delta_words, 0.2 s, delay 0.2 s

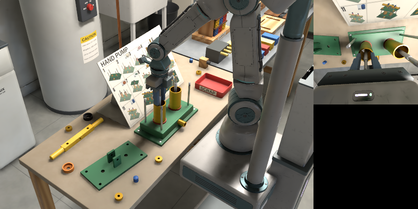R 10 813 1077, 0 100 0, 59 0 80, 30. Base. Camera 965, 0 61 79, 100 0 0

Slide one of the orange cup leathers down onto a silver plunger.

R up 19 tipaway 0 B500500500
